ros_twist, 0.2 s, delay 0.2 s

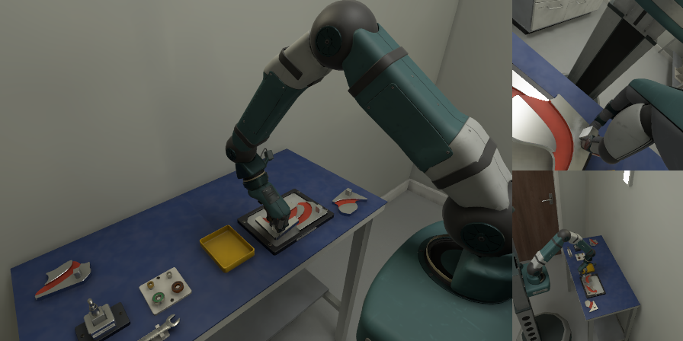R 463 27 67, 14 -10 -98, -99 4 -14, 3, tips 16 34 124, 16 59 125, 7 45 62. Camera 34 472 643, 63 -56 -54, -68 -73 -4

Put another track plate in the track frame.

twist: {linear: {x: 0.000, y: 0.001, z: -0.032}, angular: {x: 0.00, y: 0.00, z: 0.00}}
gripper: {position: 0.000}
thumb: {thumb_x: 0.000, thumb_y: 0.000, thumb_z: 0.000}
index: {index_x: 0.000, index_y: 0.000, index_z: 0.000}
middle: {middle_x: 0.000, middle_y: 0.000, middle_z: 0.000}
